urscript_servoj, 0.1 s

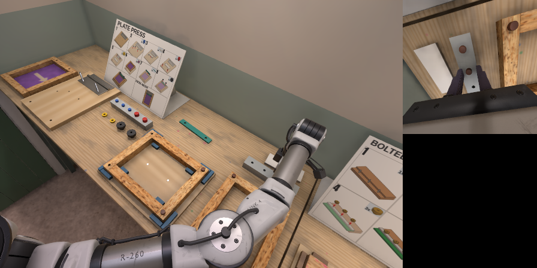R joints 47 95 -93 51 -84 91 -89, 869 -254 43, -1 0 -100, -100 -4 1, 30. Torso joints 596. Base. Camera 390 -248 644, 55 39 -74, 65 -76 8
servoj([0.8254, 1.6612, -1.6231, 0.8844, -1.4682, 1.5954, -1.5547])
rq_move(186)
set_torso([0.596])
set_base([0.000, 0.000, 0.0000])

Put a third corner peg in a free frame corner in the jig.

servoj([0.8244, 1.6611, -1.6231, 0.8818, -1.4690, 1.5946, -1.5561])
set_base([0.000, 0.000, 0.0001])
